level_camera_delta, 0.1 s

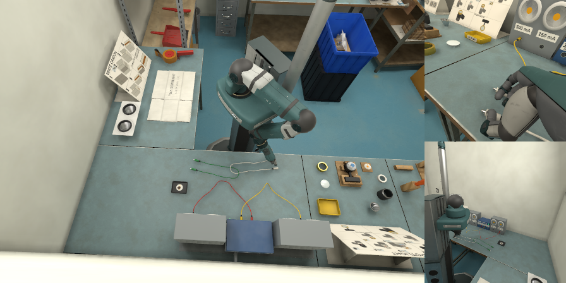R 384 1242 541, 48 87 10, 21 0 -98, 12, tips 18 28 106, 18 66 108, 7 44 74. Base. Camera 1267, 1 88 47, 100 -1 0

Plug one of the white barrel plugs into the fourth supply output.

R492515500499497505501t500500500i500500500 B500500500
